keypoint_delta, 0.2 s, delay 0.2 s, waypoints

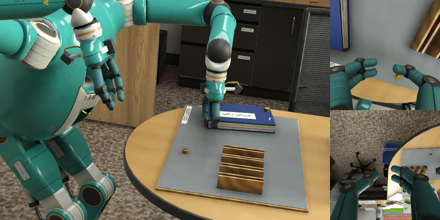R -87 487 1144, 36 93 -8, 18 1 98, 27, tips 0 -23 146, 12 21 147, -12 21 147. L 185 708 1510, 0 100 0, 11 0 -99, 30, tips 0 24 129, 12 -23 131, -12 -23 131. Base. Camera 1521, 3 40 91, 100 -6 0

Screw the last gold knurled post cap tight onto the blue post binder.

R500499499t500499500i500500500m500500500 L439510438528500507474500494i500499500m500499500 B499500500
